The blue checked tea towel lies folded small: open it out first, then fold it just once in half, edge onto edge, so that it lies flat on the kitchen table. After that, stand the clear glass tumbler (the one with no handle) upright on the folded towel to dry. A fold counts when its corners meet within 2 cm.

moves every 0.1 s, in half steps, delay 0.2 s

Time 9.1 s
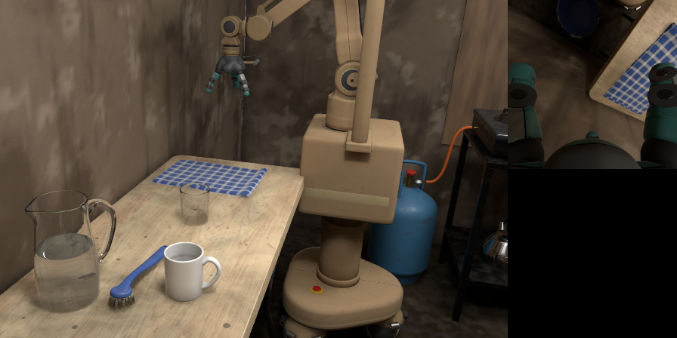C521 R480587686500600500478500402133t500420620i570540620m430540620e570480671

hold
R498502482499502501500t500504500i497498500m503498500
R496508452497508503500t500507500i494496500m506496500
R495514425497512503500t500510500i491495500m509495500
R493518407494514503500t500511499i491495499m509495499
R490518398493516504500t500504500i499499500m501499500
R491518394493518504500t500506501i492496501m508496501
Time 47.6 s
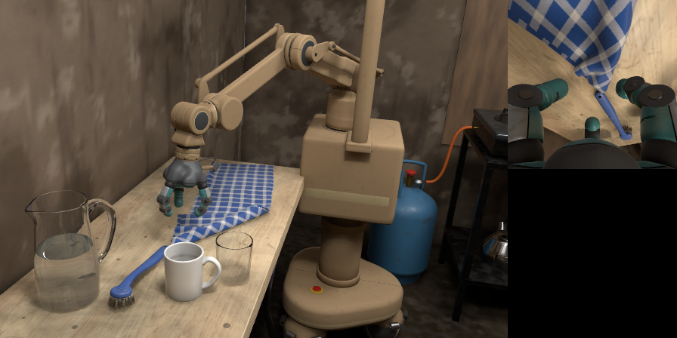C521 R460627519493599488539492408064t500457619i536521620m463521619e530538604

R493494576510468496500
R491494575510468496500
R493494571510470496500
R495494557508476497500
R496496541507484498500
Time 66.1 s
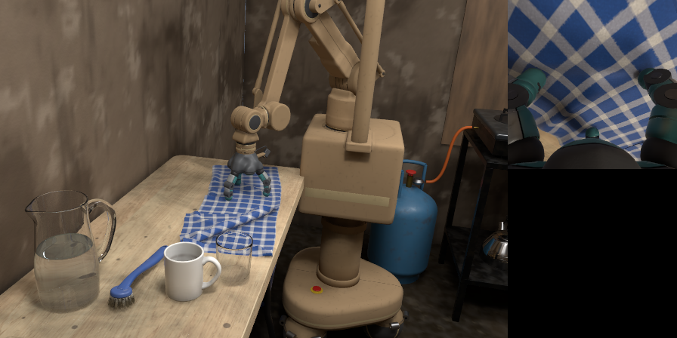C521 R498645589500600500533500406116t500432619i559534620m441534620e535510622

hold
hold
R500482500501510501500t500503500i498499500m502499500
R500462500501518501500t500507500i495497500m505497500
R501448501499522501500t500510500i492495500m508495500
R500446500499522501500t500511500i490494500m510494500
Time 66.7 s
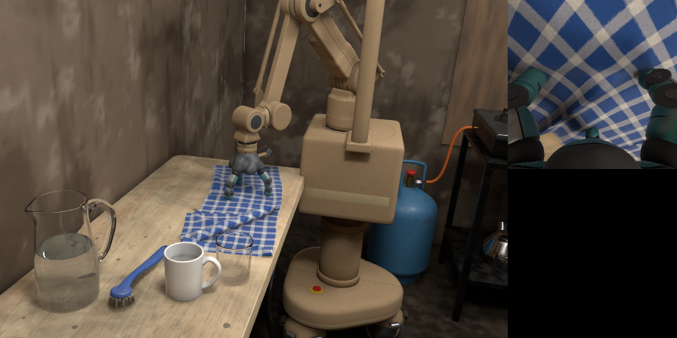C521 R498643589500600501528501404114t500433619i558534620m441534620e537507624

R497450497500524500500t500512500i490494500m510494500
R494456492500524500500t500512500i490494500m510494500
R488468486500526500500t500512500i490494500m510494500
R484476482500528500500t500507500i490494500m510494500
R480486475499532501500t500505500i496497500m504497500
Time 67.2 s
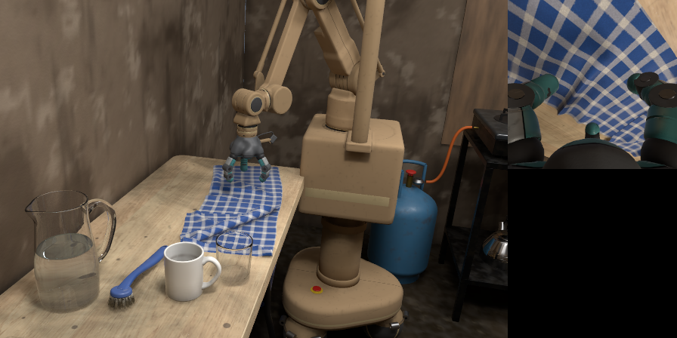C521 R498631588500600501510501400087t500448620i547527620m453527620e543500629

R476490471499534501500t500504500i495497500m504497500
R471494466500536500500t500504499i495497499m505497499
R470496465500536500500t500511497i486492495m514492495
R470498462500534500500t500501500i499499500m502499500
R471498464499534501500t500498501
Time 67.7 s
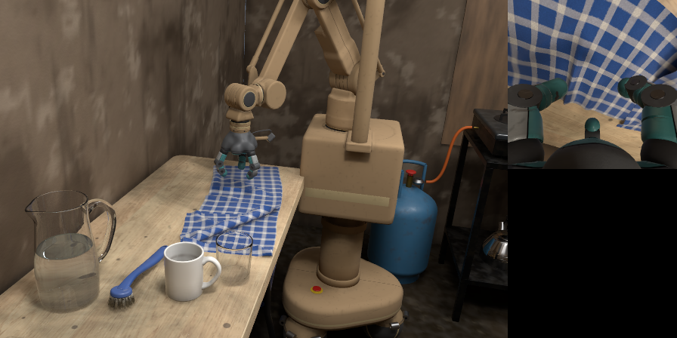C521 R491627580500600501477501403064t500458619i537521619m463522619e542502627

R471498464499536501500
R470498465500536500500
R470498465500534500500
R470498462499534501500
R470496462499536501500
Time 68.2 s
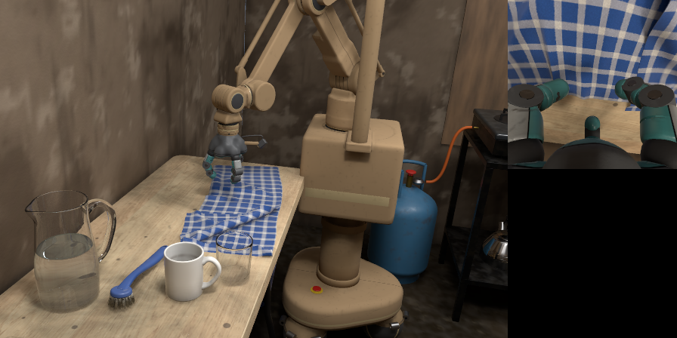C521 R484626572500600501450501413063t500458620i536521619m464521619e539506624

R470496465500536500500
R470498465500534500500
R471498464499534501500
R470496462499536501500
R468496464499536501500
